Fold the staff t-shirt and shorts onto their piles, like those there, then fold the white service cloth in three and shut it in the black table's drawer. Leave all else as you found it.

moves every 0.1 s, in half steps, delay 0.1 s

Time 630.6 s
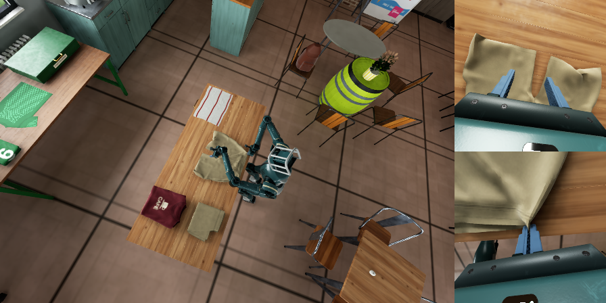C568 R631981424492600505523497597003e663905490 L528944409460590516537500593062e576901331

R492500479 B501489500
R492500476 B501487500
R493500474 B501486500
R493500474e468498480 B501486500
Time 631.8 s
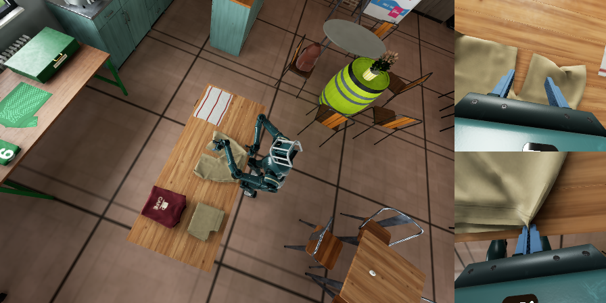C568 R631981424492600505523497597003e649905494 L534944427460590516537501593062e582901348

R490500467 B501483500
R490500467500498500500 B501483500
R489500469 B501483499
R490500467 B502483499
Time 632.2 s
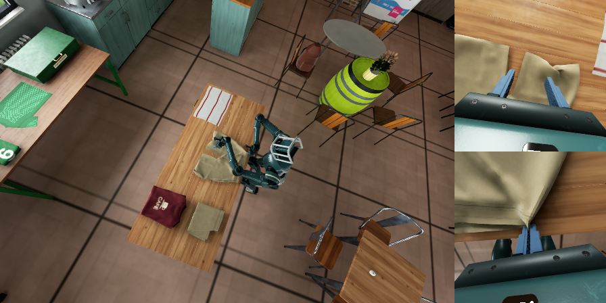C568 R631981424492600505523497597003e645906495 L536945435460590516537501593062e584901356

R490500467 B502484500
R489500469 B501484500
R489500469 B501484500
R490500470 B501485499
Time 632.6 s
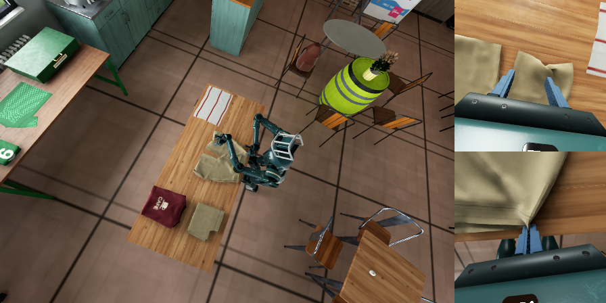C568 R631981424492600505522497597003e642907496 L539945442460590516538501593062e586901363

R491500473 B501485500
R491500473 B501486500
R493500474 B501487500
R492500476 B501488499
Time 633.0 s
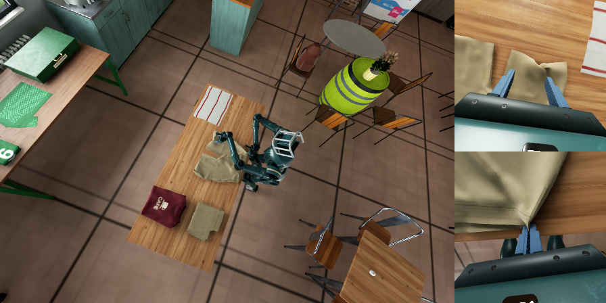C568 R631981425492600505523497597003e640908496 L541944448460590516538501593062e588901369

R491500477 B501488499
R494500480 B501489500
R495500482 B501490500
R495500482 B500491500
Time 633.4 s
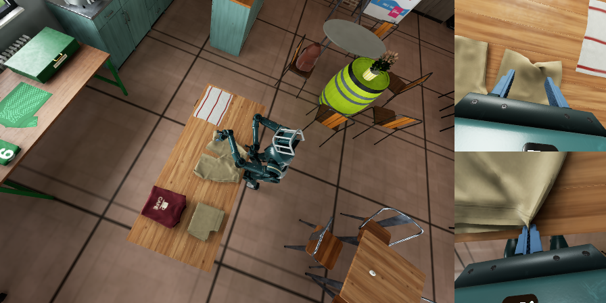C568 R631981425492600505523497597003e640909496 L542944453460590516538501593062e590901374

R494500484 B500492500
R495500485 B501493500
R496500488 B501494500
R496500491 B500495500
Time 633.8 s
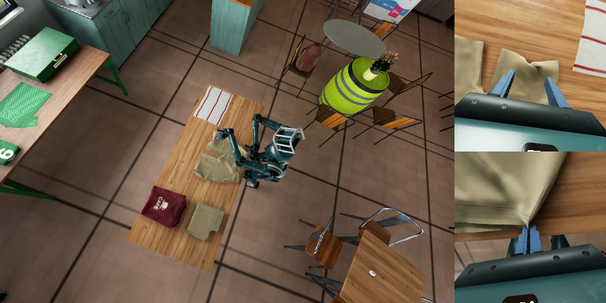C568 R631981425492600505523497597003e639909496 L544944457460590516538501593062e591901377

R500500493 B500496500
R500500496
R498500499 B500499500
hold
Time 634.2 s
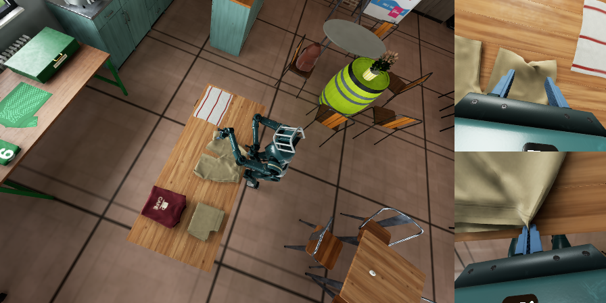C568 R631981425492600505523497597003e639909497 L544944458460590516538501593062e592901379

hold
hold
hold
R500498500 L498508511501500503500
L497518524502500504503
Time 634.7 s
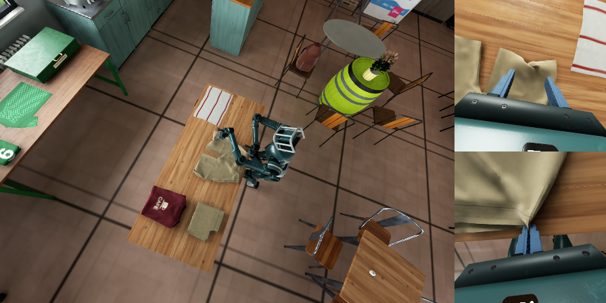C568 R631981425492600505523497597003e639909497 L544944458460590516538500593062e592901379

L497532538502500504500
L495538544503500507495
L494544546504500509500
L494544543504500509497
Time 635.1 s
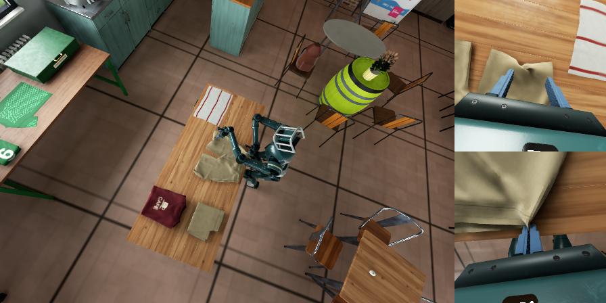C568 R631981425492600505523497597003e639909497 L543951465457588517538500593062e593905386

L493546541505500508500
L491546540506500509500
L490548534504500509500
L490550531504500509500
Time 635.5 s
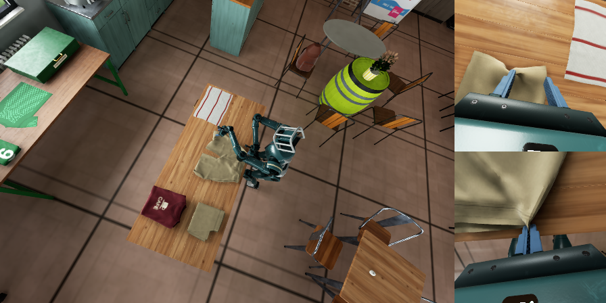C568 R631981425492600505523497597003e639909497 L542961475451585520537500593059e596911394

L487550527
L488554523502500504500
L490554520
L493556519
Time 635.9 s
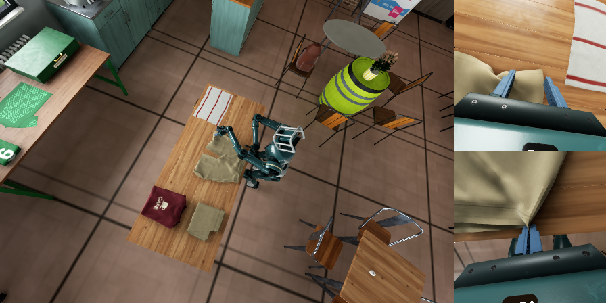C568 R631981425492600505523497597003e639909497 L539972480447582521537500593059e601918402

L493544515
L494532510
L495516504
L499506502500500500497
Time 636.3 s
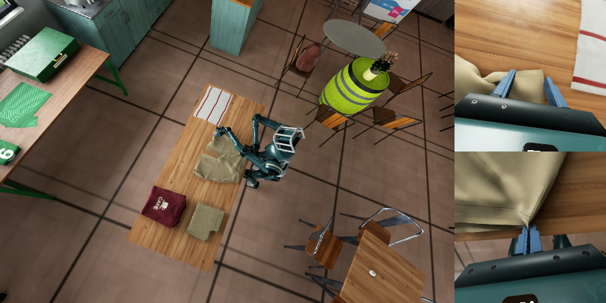C568 R631981425492600505523497597003e639909497 L538982484447582522537500593059e607924410

L500500500500500500496
hold
L500500500500500500503
hold
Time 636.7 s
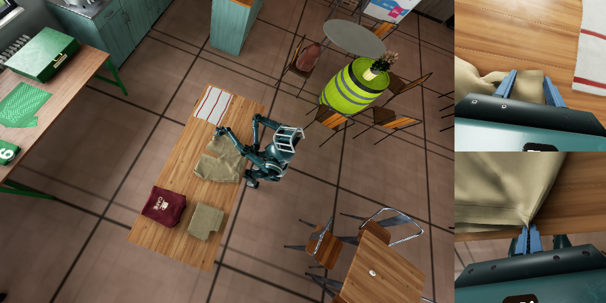C568 R631981425492600505523497597003e639909497 L537982484447582522537500593055e608924411

L500500500
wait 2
L500502500
L500506500
L500508500
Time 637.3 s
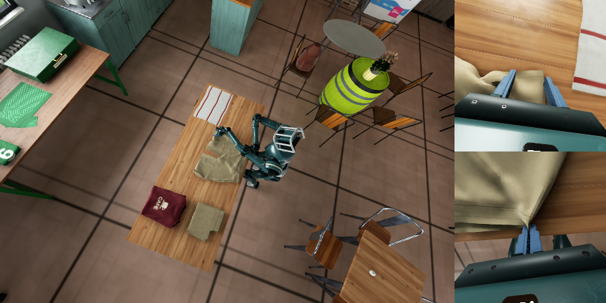C568 R631981425492600505523497597003e639909497 L537982484447582522537500593058e608925411

L500508500
L500508500
L500508500
L500508500
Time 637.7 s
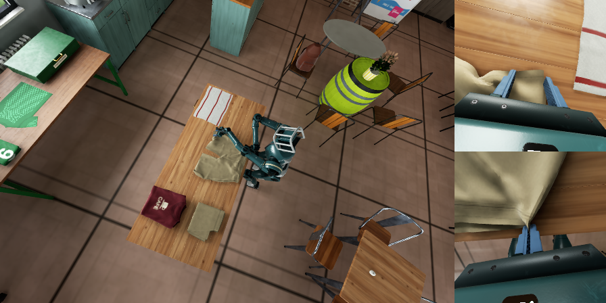C568 R631981425492600505523497597003e639909497 L537984484447582522537500593058e609925411

hold
L500510500501500498493
hold
hold
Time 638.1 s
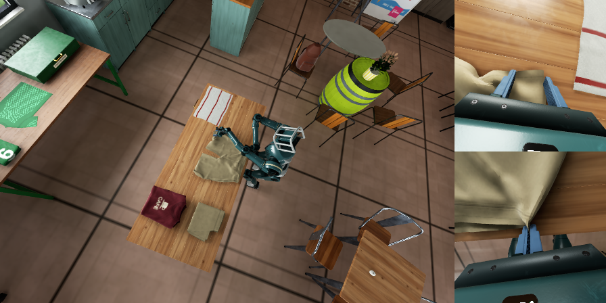C568 R631981425492600505523497597003e639909497 L537984484447582522537500593053e609925412

L502508501
L502508501500500500493
hold
L500508500499500497500
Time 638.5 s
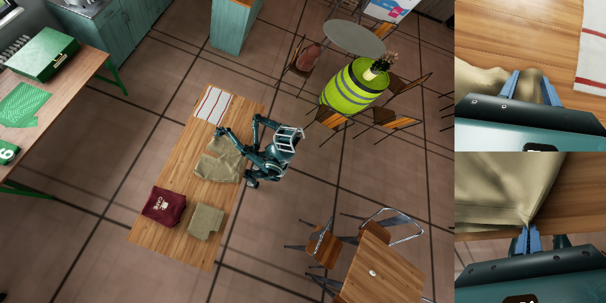C568 R631981425492600505523497597003e639909497 L537984484446581522537500593045e609925412

hold
L500510500501500498494
hold
L500508500501500498497
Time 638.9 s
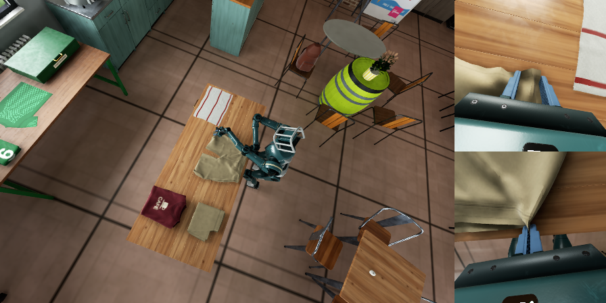C568 R631981425492600505523497597003e639909497 L537984484447582522537500593039e610925412

L500508500498500499490
L502510501498500499496
L502510501501500498500
L502508501501500498494
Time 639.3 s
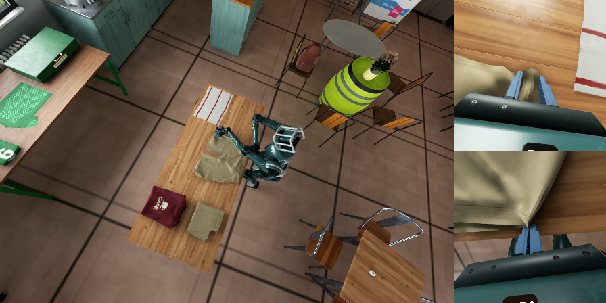C568 R631981425492600505523497597003e639909497 L537984484446582521538500593032e611925413

hold
hold
L502510501
L502508501501500498493
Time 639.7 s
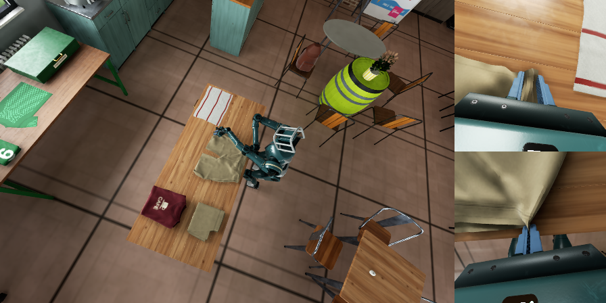C568 R631981425492600505523497597003e639909497 L537984484446582521537500593026e611925413

hold
L502510501
hold
L502508501499500497494
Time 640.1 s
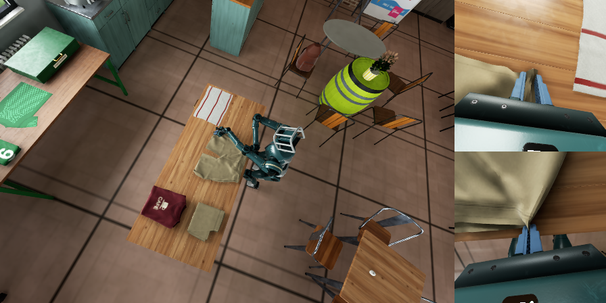C568 R631981425492600505523497597003e639909497 L537984484446582522537500593019e611926413

L501508503
hold
hold
L502510501500500500495
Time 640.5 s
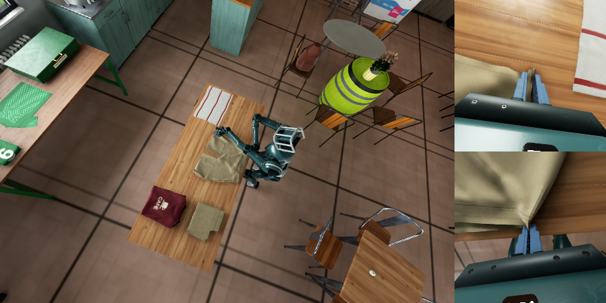C568 R631981425492600505523497597003e639909497 L537984485447582521537500593014e614925417

hold
hold
hold
L502508501501502498495
hold
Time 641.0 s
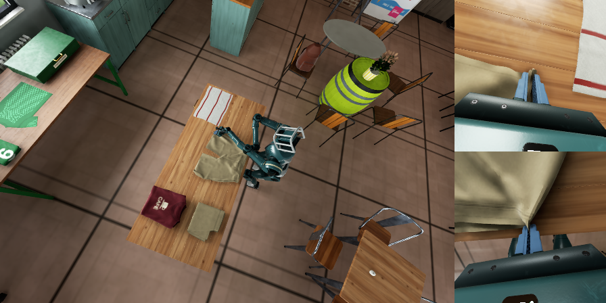C568 R631981425492600505523497597003e639909497 L537984485446582521537500593011e614925417

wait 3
Le520502517
Le520502520
Le520502517
Le518502516
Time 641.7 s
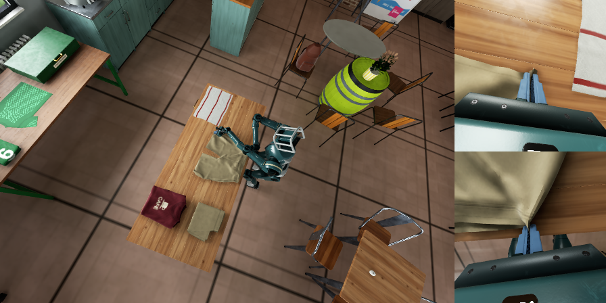C568 R631981425492600505523497597003e639909497 L537984485447582522538500593005e613925415

L500502500500500500500e497500501
R500500500
hold
L500502500
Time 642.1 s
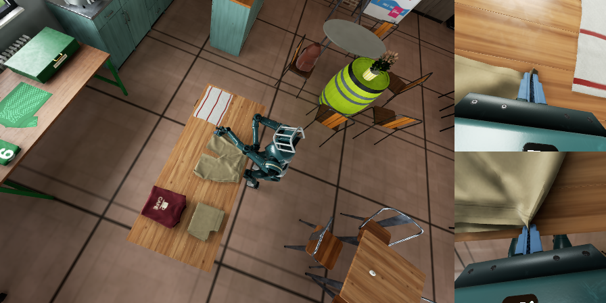C568 R631981425492600505523497597003e639909497 L537984485446581522538500593004e612925415

hold
hold
L498498499
L499492497
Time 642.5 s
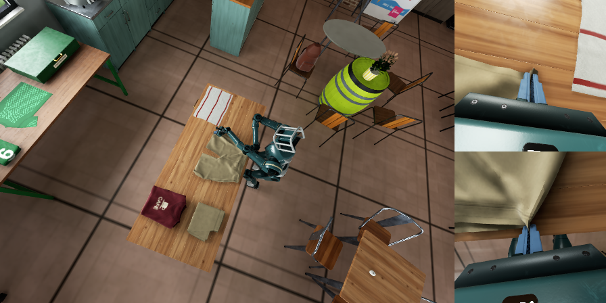C568 R631981425492600505523497597003e639909497 L537984485446581522538500593004e613925415

R500498500 L500482496501500503500
L500472493
R499498497 L500464488501500503500
R499498497 L500458488502500504500
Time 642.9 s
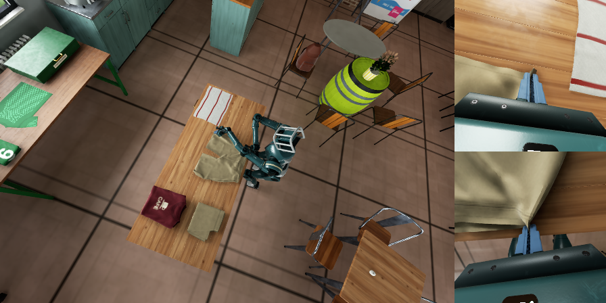C568 R631980425492600505523497597003e639909497 L537979484445581522538500593004e607924409

R499494497 L497454486
R498492496 L495456485501498503500
R498490496497500501500 L494456484499500502500
R497484493497502501500 L492458483497500501500
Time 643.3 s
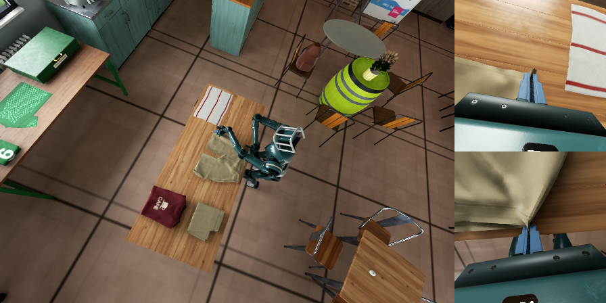C568 R631979424492600505523497597003e639908496 L536971481443579523537500593004e601919402

R496478491497502501500 L491456480
R495474490497502501500 L492460479497500501500
R495472490497502501500 L489460476e487472480
R496470488497500501500 L489460476497500501500
